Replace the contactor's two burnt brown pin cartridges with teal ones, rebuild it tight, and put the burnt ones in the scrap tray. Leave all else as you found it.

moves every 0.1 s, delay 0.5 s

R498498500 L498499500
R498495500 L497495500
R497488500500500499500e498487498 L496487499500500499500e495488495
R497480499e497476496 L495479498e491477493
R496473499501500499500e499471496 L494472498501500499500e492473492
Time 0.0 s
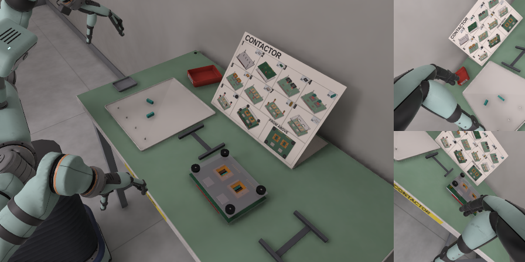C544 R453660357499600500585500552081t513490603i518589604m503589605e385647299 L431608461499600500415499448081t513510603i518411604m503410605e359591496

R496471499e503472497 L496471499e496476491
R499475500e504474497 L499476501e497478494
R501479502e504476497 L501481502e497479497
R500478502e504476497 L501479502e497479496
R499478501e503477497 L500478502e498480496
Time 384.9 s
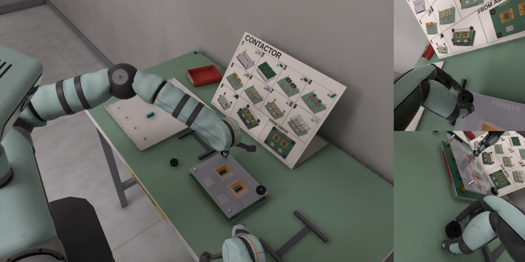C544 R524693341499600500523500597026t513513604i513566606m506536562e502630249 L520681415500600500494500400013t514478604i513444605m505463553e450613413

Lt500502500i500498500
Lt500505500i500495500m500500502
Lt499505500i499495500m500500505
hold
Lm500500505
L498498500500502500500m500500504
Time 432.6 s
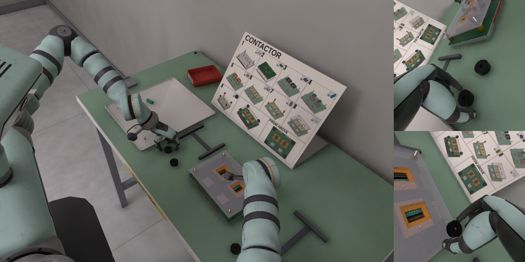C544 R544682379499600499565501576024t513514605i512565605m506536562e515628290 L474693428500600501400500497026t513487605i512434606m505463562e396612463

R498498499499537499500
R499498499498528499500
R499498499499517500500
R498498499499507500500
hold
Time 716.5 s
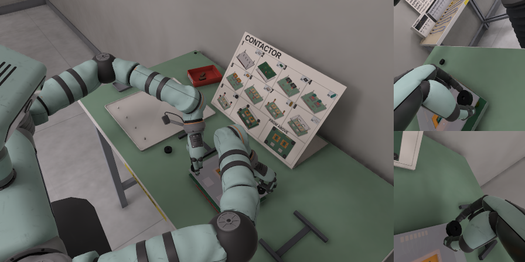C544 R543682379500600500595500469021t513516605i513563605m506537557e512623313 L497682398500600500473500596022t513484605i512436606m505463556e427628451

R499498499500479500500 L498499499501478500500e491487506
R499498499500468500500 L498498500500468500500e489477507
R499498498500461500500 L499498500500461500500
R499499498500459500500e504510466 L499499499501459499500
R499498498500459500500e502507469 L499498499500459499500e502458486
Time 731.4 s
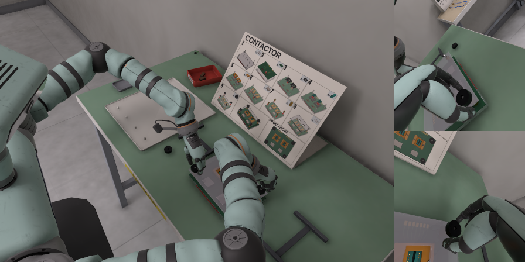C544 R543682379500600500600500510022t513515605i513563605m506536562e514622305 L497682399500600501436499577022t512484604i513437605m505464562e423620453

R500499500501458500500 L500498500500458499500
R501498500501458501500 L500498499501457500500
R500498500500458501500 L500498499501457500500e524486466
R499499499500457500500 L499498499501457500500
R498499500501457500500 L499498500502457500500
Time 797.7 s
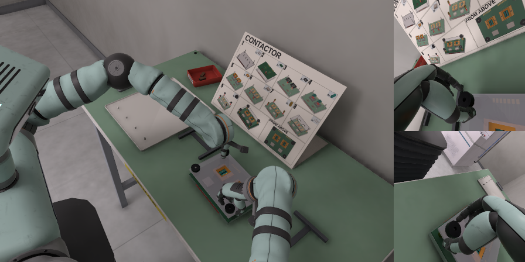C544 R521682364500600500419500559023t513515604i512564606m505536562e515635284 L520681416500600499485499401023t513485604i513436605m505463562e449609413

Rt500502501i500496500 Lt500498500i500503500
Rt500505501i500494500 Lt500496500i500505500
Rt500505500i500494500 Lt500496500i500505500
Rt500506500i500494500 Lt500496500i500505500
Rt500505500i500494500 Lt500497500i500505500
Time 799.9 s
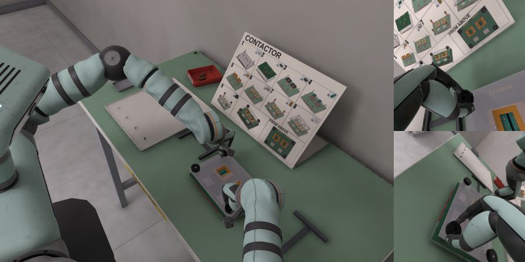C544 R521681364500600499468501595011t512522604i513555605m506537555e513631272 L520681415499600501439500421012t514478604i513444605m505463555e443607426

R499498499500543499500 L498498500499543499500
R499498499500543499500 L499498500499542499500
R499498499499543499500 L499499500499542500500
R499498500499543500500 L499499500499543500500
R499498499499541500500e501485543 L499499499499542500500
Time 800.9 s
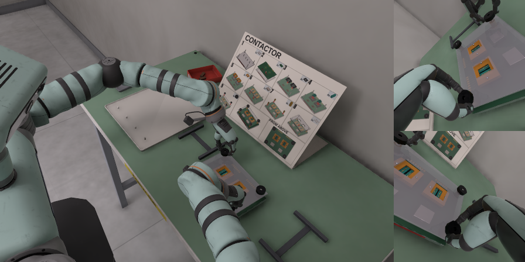C544 R521681363499600501597501526012t513522604i512555605m506538553e515620286 L521681415500600502425499566013t513478604i512444605m505462552e433631445

Rt501510498i502490497 Lt499492498i502510498
Rt500503499i500496499 Lt500497499i501504499
Rt500499500i500501500 Lt500501500i500499500
Rt500499500i500501500 Lt500501500
Rt500499500i500502500 Lt500502500i500498500
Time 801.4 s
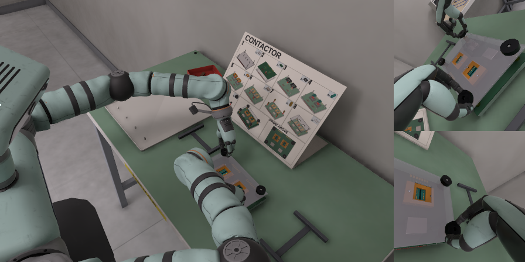C544 R521681363499600500599501489012t513522604i513555605m506538553e514614297 L520681414501600500454500589012t513478604i512444605m505462552e439636439

Rt500498500i500502500 Lt500502500i500498500
Rt500494500i500507500m500500501 Lt500505500i500495500m500501502
Rm500499505 Lm500501505
Rt500497500m500499506 Lm500502506
Rm500499506 Lm500501506
R498498500500498500500m500500505 L499499499500498500500m500500505
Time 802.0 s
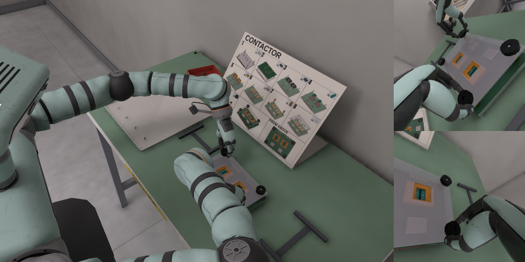C544 R521681363499600500599501489015t513520604i513557605m506538553e514614297 L520681414501600501454500589016t513480604i513442605m505462552e439635439

R498499500500490500500 L499499499500490500500e496495505
R499499500500480500500 L498498500500480500500m500500502
R499499499500469500500 L497498500500469500500
R498499500501462500500 L498498499500461500500m500500501
R499498499501458500500 L498497499500458499500
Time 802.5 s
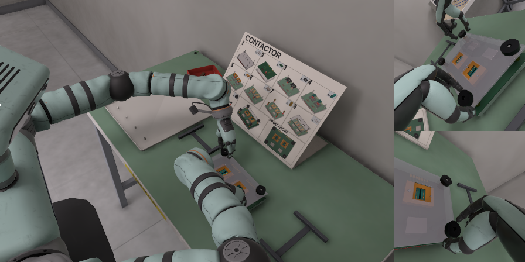C544 R520681363499600500600501491023t513515604i513564606m506536560e514614297 L520681414501600501453500588022t513484604i512437605m505464560e439635439

R499498499501457500500 L498498500500458499500
R499499499501457500500 L498498500499458500500e504461488
R499499499501457500500 L499498499499458500500
R499499499501458501500 L499498499500458500500
R500499500501458501500 L499498500500457500500
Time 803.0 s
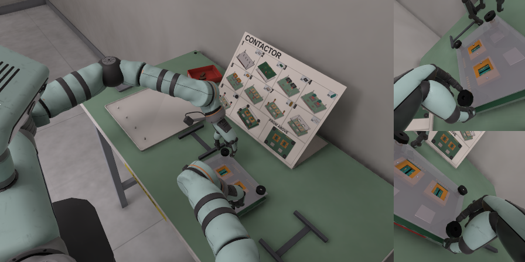C544 R520681364499600499587501549023t513515604i513564606m506537562e514622280 L520681415500600502411499545022t513485604i512437605m505464562e431624447

R500498501501457500500 L500498501501457500500
R499498501501457500500 L500498501501457500500
R498498500500457501500 L499498500501456500500
R498498500500458501500 L499498500501456501500e522501459
R498498501500457501500 L498498499501457501500e521506459
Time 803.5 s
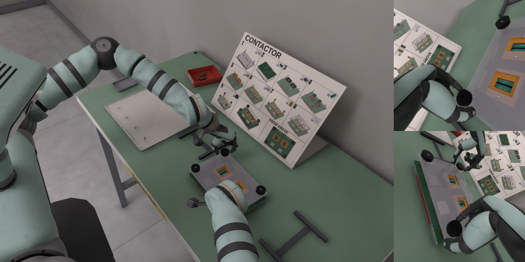C544 R520682363500600499532501595023t513515604i513564606m506537562e512624270 L520681415499600500403499475022t513485604i513437605m505464562e434609441

R498498501500459500500 L498498498501459500500e519512460
R499499501500467500500 L498499499500467501500
R499497502500477500500 L498497498500478501500
R497500501499489500500 L496500498500489501500
R498498500499497499500 L497498499500496500500
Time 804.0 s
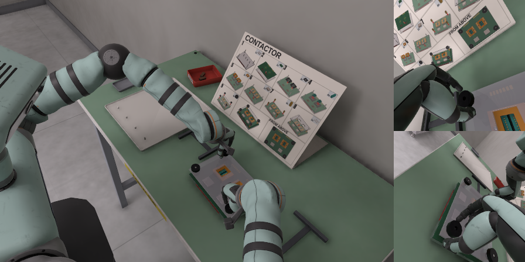C544 R521681363500600499453501588023t513515604i513564606m506537562e513630273 L520681416500600499453499412022t513485604i513437605m505464562e444605423

R498498500
hold
Rt500503500i500496500 Lt500498500i500503500
Rt500505500i500494500 Lt500496500i500505500
Ri500494500 Lt500496500
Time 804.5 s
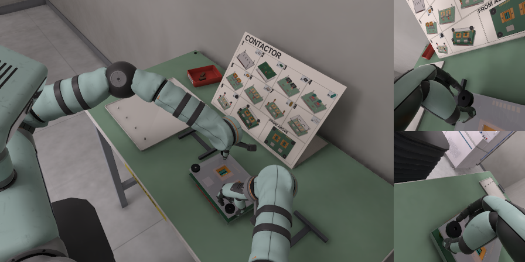C544 R521682364499600500419500559023t513515604i513564606m506537562e515634285 L520681415499600499495499400022t513485604i513437605m505464562e450609409

Rt500504500i500494500 Lt500496500i500505500
Rt500504500i500494500 Lt500497500i500505500
Ri500499500 Lt500497500i500503500
R499498500500502500500t500502500i501495499 L499498500500502500500t500499500
R499498500500510500500t500506498i501490497m500500499 L499498500500510500500t500494499i501507498m500500499
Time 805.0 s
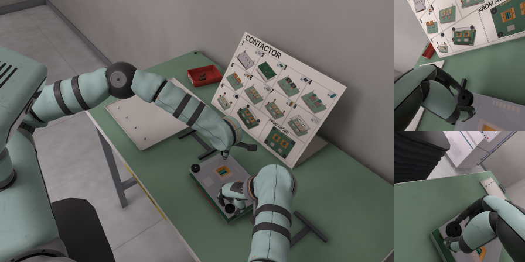C544 R521682364500600499419500559018t513518604i513560606m506537562e515634285 L520681415499600499496499400018t513482604i513440605m505464562e450609409

R499499500500520500500t501511497i502485496m500500497 L498498500500520500500t501489497i502513496m500500497
R499499499500531500500t501513497i502485496 L498498500500531500500t501488497i502514496
R499498499500539500500i502485496m500500497 L498498500500539500500t500490498i502511497m500500497
R499498499500542499500m500500497 L499498500499542499500t499492498i501509497m500500497
R499498499501543499500t502512497e495480482 L499499500499542499500t499491498i502511497
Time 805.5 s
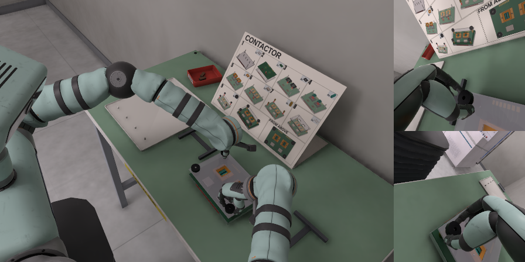C544 R521681364500600499421500562014t513520605i513557606m506537562e515634284 L520681415499600500492500400015t513480604i512442606m505464562e450609409

R499499499501543500500m500500497 L498499500499542500500t500490498i502512497m500500497e482507535
R499498499500542500500 L499499500499542500500
R498498499500542500500 L499499500499543500500m500500497
R498499499500543500500m500500498 L498499500499543500500t500488497i502514496
R499499499500543499500 L498499500499543499500
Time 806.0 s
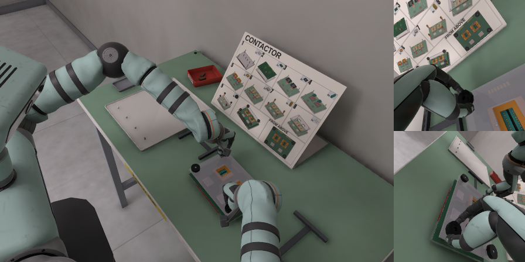C544 R521682364500600499476501597012t512522604i513556606m506537558e513629273 L520681415499600500432500427012t514478604i512444605m505463558e443604424

R499498499500543499500 L499499500499542499500t499488497m500499499
R499498499500543499500m500501499 L499499500500542500500
R499498499500543499500 L499499500499542500500
R498498499500543499500 L499499500499543500500
R498498500499541499500 L498499499499541500500
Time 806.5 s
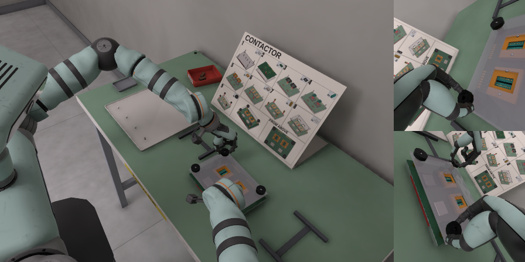C544 R521682364498600499554502584011t512522604i512556606m506537555e512621271 L520681415499600501400499499012t514478604i513444605m506463554e433611442

R499498500499533500500 L498499499499533500500
R499498499499523500500 L498499499499523500500
R498498499499512499500 L498499499500512501500
R498498500499504499500 Lt499490498i502512497m500500499
L498499499500500500500t498495498i501508498
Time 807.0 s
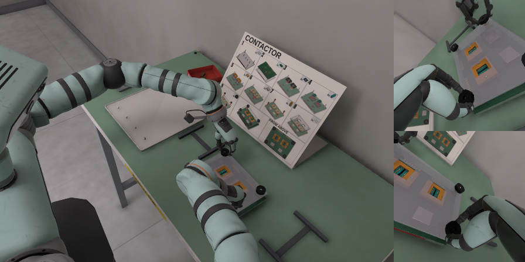C544 R520682364499600501599501511012t513522604i513556606m506538553e514616291 L521681415501600501436499577012t514478604i513444605m506463553e435632443

Lt498496499i501506499m500500501
Lt498495499
Rt502509498i502489497 Lt499496499i501505499m500500501
Rt501503499i501496499 Lt500499500i500502500m500500499
Rt500499500i500501500 Lt500501500i500499500
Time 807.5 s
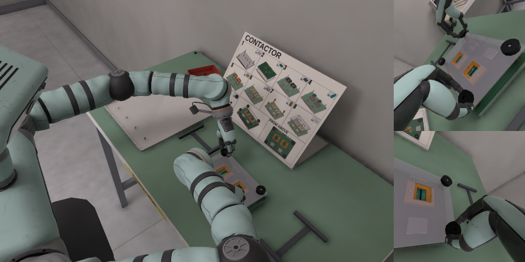C544 R520682364500600500599500489012t513522604i513555606m506538553e513613297 L521681414501600500454500589013t514478604i513444605m506463553e439635438

Rt500499500i500501500 Lt500501500
Rt500498500i500501500 Lt500502500i500498500
Rt500498500i500502500 Lt500503500i500498500
Rt500494500i500506499m500500501 Lt500505500i500495500m500500501
Rt500495500i500507499m500499505 Lt500504500i500495500m500501505
Rt500497500i500505499m500500505 Lm500500506
Ri500501500m499500505 Lm500500505
R499499499500499500500m499500505 L498498500500498500500m500500505
R499499499500490500500 L498498500500490500500
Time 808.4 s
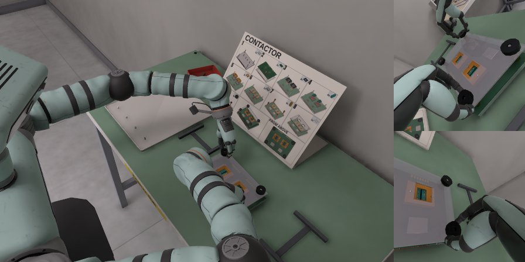C544 R520681364500600500599500490016t512519604i513558606m506538553e513613298 L520681414501600500454500589017t513481604i513442606m506463553e439635438

R499499500500480500500 L498498500500480500500m500500503
R498499500500469500500 L498498499500469500500
R498499499501461500500 L498498499500461500500
R499498499501458500500 L498498499500459500500e490469509
R499498499501457500500 L499498499500458500500
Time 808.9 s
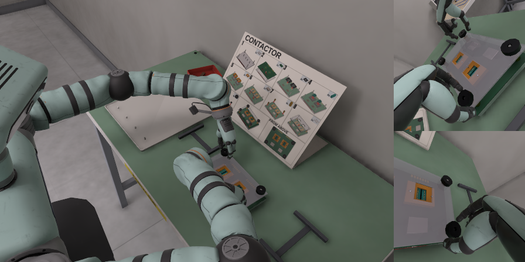C544 R520682364500600500600500490023t512515604i513564605m505537560e514613297 L520681415501600500453500588023t513485604i513437606m506463559e439635439

R499499499500457501500e495505470 L499498499500458500500
R500499499501457501500e494501477 L499498500500458499500
R499499500501458501500e496503484 L499498500500457499500
R499497500501458500500 L499497500500456500500
R499499500501457500500 L499499500500457500500
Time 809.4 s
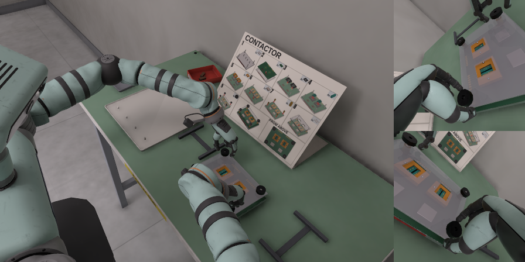C544 R520681364500600500587500549023t512515604i513564605m505537562e514621281 L520682415500600501411499546023t513485604i513437606m506463562e431625447

R500498501501457501500 L499497501501457500500
R499498501500458501500 L499498500501457500500
R498498501500458501500 L499499500501457500500
R498498501501457501500 L498499499500457501500
R498498501501459500500 L497498499500459501500
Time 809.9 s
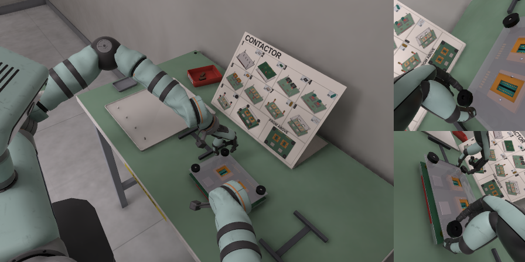C544 R521682363500600499516501599023t512515604i513564605m505537562e512623269 L520682415499600500409499459023t513485604i513437606m506463562e437606435

R498498501500467500500 L498498499500467501500
R498498501499477500500 L498499498500477501500
R498498501499488500500 L497499498500488501500
hold
hold
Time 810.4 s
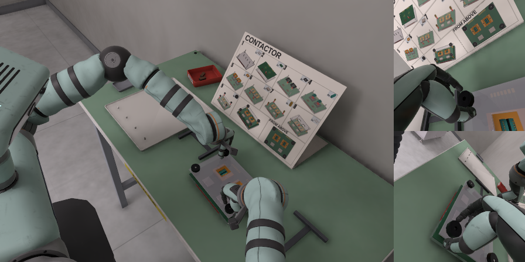C544 R521681364500600500446500584023t512515604i513564605m505537562e514631276 L520682416500600499460499408023t513485604i513437606m506463562e446606419

hold
Rt501503500i500498500 Lt500497500i500504500
R499499500t501505500i500495500 Lt500495500i500506500
Rt500504500 Li500506500
Rt500504500i500495500 Lt500496500i500506500
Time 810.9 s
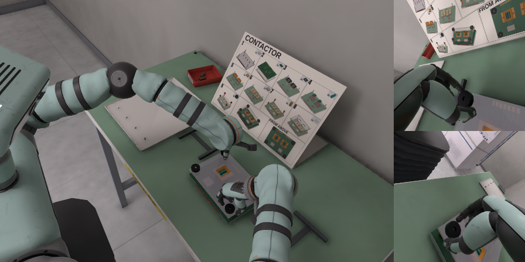C544 R521681364499600500419500559023t512515604i513564605m505537562e515633285 L520681415499600499496499400023t513485604i513437606m506463562e450610410

Rt500503500i500495500 Lt500496500i500506500
Rt500503500i500495500 Lt500499500i500503499
Rt500501500i500498500 Lt500494499i501508498m500500499
Rt501506499i501493498m500500499 Lt500489497i502513496m500500497
Rt501511497i502488496m500500497 Lt501487497i502514496
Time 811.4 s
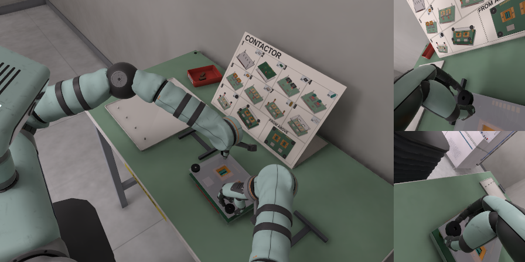C544 R521681364499600499419500559016t513519604i513559605m505537562e515633285 L520681415499600499496499400016t513481604i513442606m506463562e451610410

Rt501513497i502487496 Lt501486497i502515496m500500497
R498498500500502499500t500513496i501486496m500500497 L498498500500502500500m500500497
R498498500500510499500t500513497m500500497 L498498500500510500500
R499498499500520500500t500509498i501491498e498495486 L499498500500520499500m500500497
R499498500500531500500t500507499i501492499m500500497e496492479 L498498501500531499500
R499499500500539500500t502508498i502491498e495489476 L498498501500539500500
R498499500500542500500t502509498i501489497m500500498 L498498500500542500500m500500498
R498499500500542500500t503511497i502488496m500500498 L498499500499542500500e482501535
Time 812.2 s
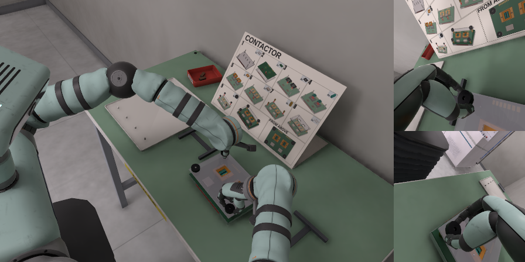C544 R521682364500600499421500562013t513522604i513557605m505537558e515633284 L520681415499600499492499400013t513479604i513444606m506463558e450610410

R499499499501542500500t503512497i501487496 L499499500499542500500
R499499499501543499500i501488497m500501498 L498499500499543499500t498488496i502515495m500499498
R499499499500543500500 L498499500499543499500
R499499499500543500500 L498499500500543500500
R499498499500543499500 L499498500500542500500
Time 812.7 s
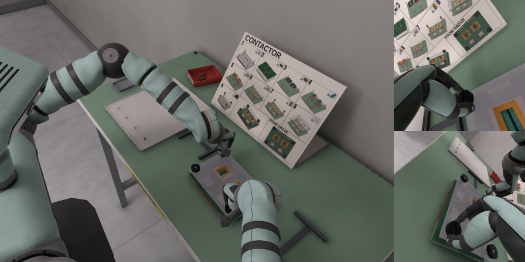C544 R521682364500600499476501597012t512522604i513556605m505537555e513627273 L520681415499600501432500426012t515478604i513444606m506463555e443605425

R499498500500542499500 L499498500499542500500
R499499500500543499500 L499498500499543500500
R499498500499543499500 L499499500499543500500
R499498500499543500500 L498499500499542500500
R499498500499541500500 L498498500499541500500
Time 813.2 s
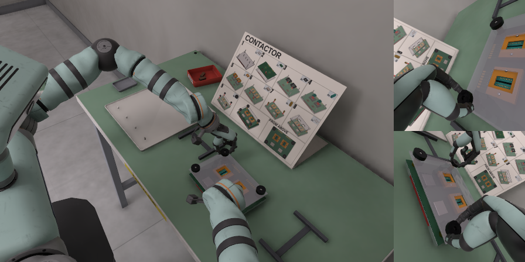C544 R521682363499600500554501584012t513523604i513556605m505538552e512620271 L520681415499600502400499499012t514478604i512444606m506462552e433611442

R499498500499532499500 L498498500499533500500
R498498500499523499500 L498499499500523500500
R498498499499512500500 L498498499500512500500
R498498500499504500500
hold
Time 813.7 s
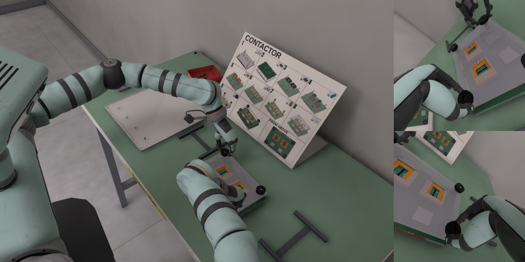C544 R521682364499600501598501518012t513522604i513555605m505538552e514617287 L520681414500600501430499572013t513478604i512444605m506462552e433630446

hold
hold
hold
hold
hold
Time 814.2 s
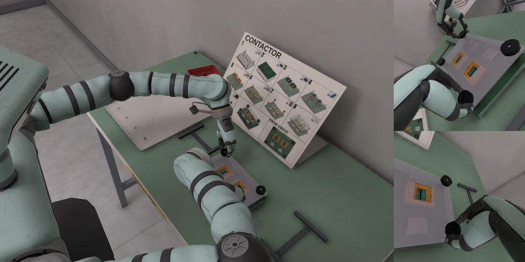C544 R520682364500600500599500489012t512522604i513555605m505538552e513612298 L520681414500600500454500589013t513478604i512445605m506462552e439635439

hold
Rt501507499i501494499 Lt499494499i501507498
Rt500499500i500499500 Lt499500500i500501500
Ri500501500 Lt500501500i500499500
Rt500498500i500501500 Lt500502500i500499500
Rt500498500i500502500 Lt500502500i500498500
R498498499t500497500i500502500 Lt500503500i500498500
Rt500495500i500506500m500499504 Lt500504500i501494500m500501504
Rt501496500m500498506 Lm500502506
Ri500503500m500499507 L498498500m500501507
Rm500500505 Li500499500m500500505
Rm500500504 Lm499500504
hold
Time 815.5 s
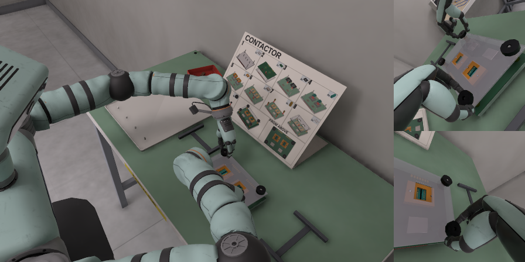C544 R520681364500600500599500489019t512517604i512560606m505538553e513612298 L520681414500600500454500589019t513483604i512440606m506462553e439635439

R499499500500494500500m500500502 L498498499501495500500
R499499500500485500500 L498499499501485500500
R499499499500475500500 L498498500500474499500e485489518
R499498499501465500500 L498498500500464499500e483480519
R498498499501459500500e500514461 L498498500500459500500e487472512
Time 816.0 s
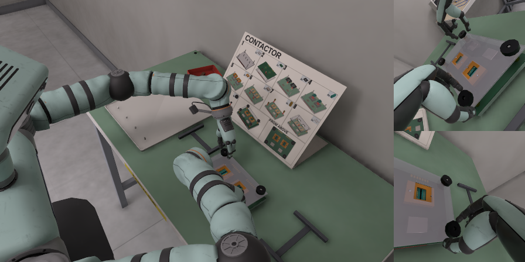C544 R520681364500600500599500489022t513515604i512563606m505536561e513612298 L520681415500600500454500589022t513485604i513436606m505464561e439635439

R499499499500457500500e497511463 L498498499499458500500
R500499499501457500500e495509467 L498498499499458499500
R499499499501457500500 L498499500500458500500
R498499499500457501500 L499499500500457500500
R500498500501457501500 L500497500500457500500
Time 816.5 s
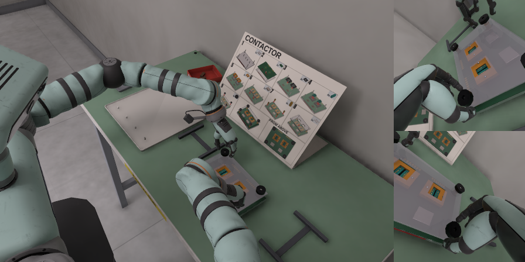C544 R520682364499600500594501533022t513515604i513563606m505536562e514617287 L520682415500600502419499559022t513485604i513436606m505464562e433629446

R500498500502457501500 L499497500500457500500
R499498501501458500500 L499498500501457500500
R499498501501458500500 L499498500501457500500
R498499501501457501500 L498498500501457500500
R498499501500457501500 L498498500501457501500
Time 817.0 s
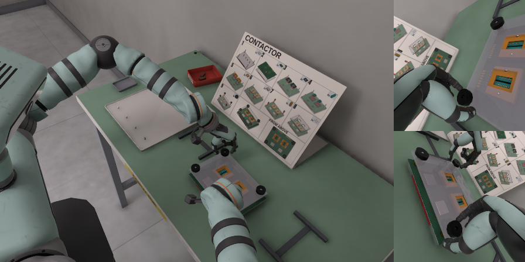C544 R520682363499600498540502592022t513515604i513563606m505536562e512620271 L520682415499600500402499483022t513485604i513436606m505464562e433609441

R498498501500457500500 L499498499501457501500
R498498501500463500500 L498499499500463501500
R498498501500472500500 L497499498500472501500
R498498501500483500500 L497499498500483501500
R498498501499493500500 L498499499500493500500
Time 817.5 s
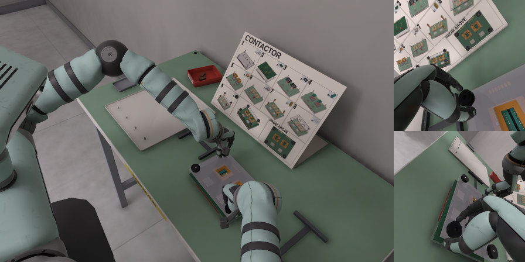C544 R521682364500600499460501592022t513515604i513563606m505536562e513627272 L520681416500600499445500416022t513485604i513436606m505464562e443603424

R498498500
hold
hold
hold
hold
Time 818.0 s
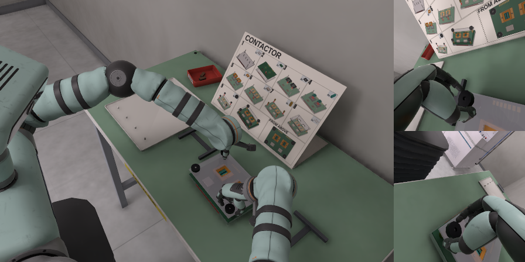C544 R520682364499600500419500559022t513515604i513563606m505536562e515633285 L520681415500600499496499400022t513485604i513436606m505464562e450609409

L498499501
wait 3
Rt500505500i500494500 Lt500496501i500506500
hold
Ri500493499 Lt500496500i500506499
Rt500504500i500493499 Lt500495500i500506500
Rt500504500i500496500 Lt500499500i500505500
Rt500502499i501497499 Lt500499500i500501500
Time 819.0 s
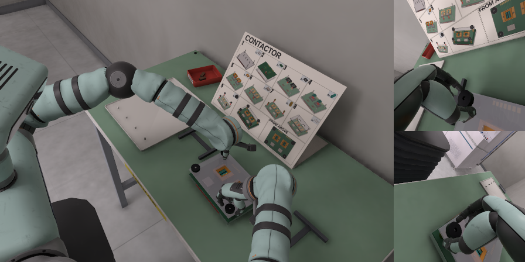C544 R520682364499600499419500559021t513516604i513562606m505536562e515632285 L520682416499600499496499400021t513484604i513437606m505464562e450609409

Rt500506499i501492498m500500498 Lt500493498i501505498
Rt501511497i502488496m500500497 Lt500488497i501510497m501500498
Lt500485496i501512496m501500497
Rt500510498i501490498m500500497
R499498500500506499500t500505499i500494499m500500497 L498498500500505500500t501488497i502511497m500500497
R499498500500515499500 L498498500500515500500t501492499i501506499m500500497
R499498500500525500500i501493498m500500497e498494482 L499498501500526500500t501494499i501505499e492489517
R499498500500535500500t500507499i501491498e496489476 L499499501500535500500i501506499m500500497
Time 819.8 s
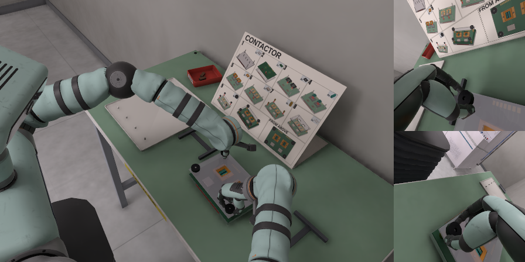C544 R520682364499600499419500559013t513520604i513556605m505536561e515632285 L520682416499600499496499400014t513480604i513444605m505464561e450609409

R499498499500541500500t501509498i501490497m500500498e494486475 L498499500500541500500
R499498499501543500500t502509498i501489497m500501498 L499498500499543500500t499492498i501508498m500499498
R499498500501543500500t502510498i502487497 L499499500499543499500t499491498i501510497
R499498499500543500500t502511497i502486496m500501498 L499499500499542499500t499490498i501511497m500499499
R499498499500543500500 L498499500499542500500t499489497i502512496m500499499
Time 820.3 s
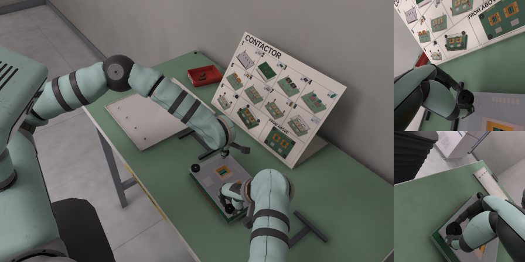C544 R520682364500600499434501575013t513521604i513556605m505536557e515631280 L520682416499600500474500404014t513480605i513444605m506464557e448606413

R499499499500543500500 L498499499499543500500t500488497i502513496
R499499498500543499500 L498498499499543500500m500500499
R499498499500543499500 L498498500499543499500
R499498499500543499500 L499498499499543499500
R498498498500543499500 L498498499499543500500
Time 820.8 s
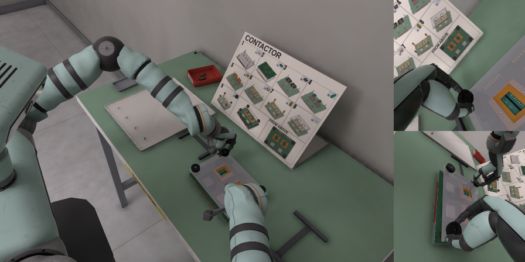C544 R520682364499600499516501599012t512523604i513556605m505538553e511620270 L520682415499600501409499459012t514478604i512444605m506463554e436606436

R498498498499543499500e504489540 L498498499499543500500
R498499498499543500500e501485544 L498498499500543499500
R498498498499538499500 L498498499500537499500
R498498498499528499500 L498498499500528500500
R498499498499517500500 L498498498500517500500
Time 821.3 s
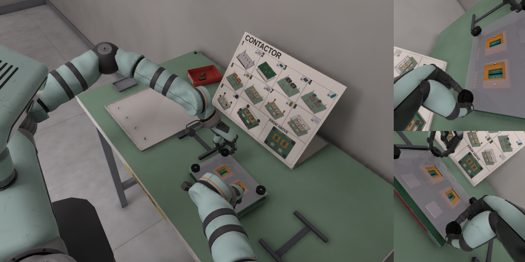C544 R520682364499600501583501556012t513523604i513556605m505538553e514617280 L520682415499600501408499538012t513477604i512444605m506462553e431623447

R498498499499508500500 L498498498500507500500
R498498499
L498498499
hold
hold
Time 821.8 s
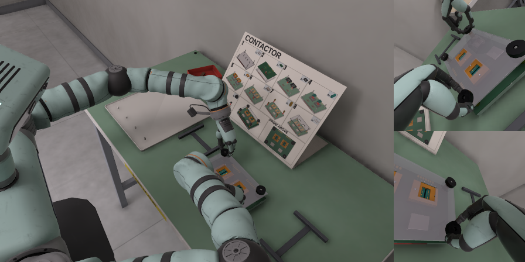C544 R520682364500600501600500496012t514522604i513556605m505538553e513611296 L520682415500600500449500586012t514477604i512444605m506462553e438634440

hold
hold
L497497498t499489497i503514496
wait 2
Rt500508498i502489497 Lt500491498i501510497
Rt500503499i501496499 Lt501497499i500503499
Rt500499500i500501500 Lt501500500i500499500
